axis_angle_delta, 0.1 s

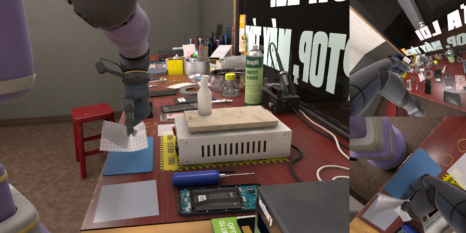R 295 -326 74, -62 -62 -48, 34 34 -88, 0, tips 17 29 104, 26 38 106, 7 38 106. L 500 -28 636, 0 0 -100, -100 0 0, 83, tips 17 11 104, 26 -92 107, 7 -92 107. Camera -69 -799 315, 69 64 -34, 66 -75 -6

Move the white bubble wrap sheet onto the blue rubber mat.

right position: 1.3 1.4 -1.8; rotation: 0.40 -0.84 0.36 0.3; thumb: 0.4 2.6 -1.3; index: 0.0 -1.8 -1.3; middle: 0.0 -1.0 -0.6
left position: 0.0 0.0 0.0
